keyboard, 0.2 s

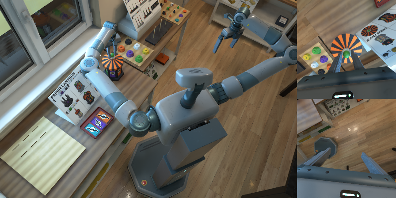R 583 1014 983, 0 100 0, 91 0 42, 128. L -153 1252 1075, 0 100 0, -83 0 -56, 38. Base. Camera 1490, 8 87 49, 100 -9 0

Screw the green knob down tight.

L> s1 q24
